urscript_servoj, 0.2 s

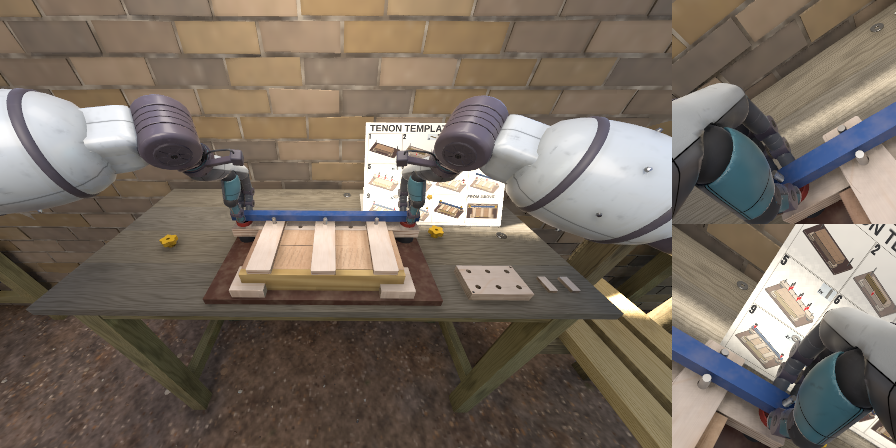R joints 118 45 -72 114 58 -84 58, 763 -98 103, 0 0 -100, 99 15 0, 17, tips 21 39 153, 31 76 155, 6 77 154. L joints 143 71 -102 124 64 -73 65, 699 323 104, 0 0 -100, -99 -15 0, 17, tips 22 -40 153, 31 -77 154, 6 -77 154. Torso joints 280. Camera 265 13 423, 79 12 -60, 15 -99 0
servoj([2.0513, 0.7781, -1.2547, 1.9952, 1.0053, -1.4669, 1.0116]) # right
rq_move(218) # right
set_thumb([0.021, 0.039, 0.153]) # right
set_index([0.031, 0.076, 0.155]) # right
set_middle([0.006, 0.077, 0.154]) # right
servoj([2.5003, 1.2402, -1.7721, 2.1565, 1.1182, -1.2815, 1.1375]) # left
rq_move(219) # left
set_thumb([0.022, -0.040, 0.153]) # left
set_index([0.031, -0.077, 0.154]) # left
set_middle([0.006, -0.077, 0.154]) # left
set_torso([0.280])

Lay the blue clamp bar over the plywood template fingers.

servoj([2.0550, 0.7821, -1.2674, 1.9978, 1.0060, -1.4568, 1.0153]) # right
rq_move(250) # right
set_thumb([0.023, 0.063, 0.145]) # right
set_index([0.030, 0.059, 0.149]) # right
set_middle([0.006, 0.068, 0.151]) # right
servoj([2.4973, 1.2400, -1.7743, 2.1591, 1.1130, -1.2831, 1.1447]) # left
rq_move(251) # left
set_thumb([0.026, -0.065, 0.144]) # left
set_index([0.030, -0.060, 0.148]) # left
set_middle([0.006, -0.067, 0.149]) # left
set_torso([0.281])
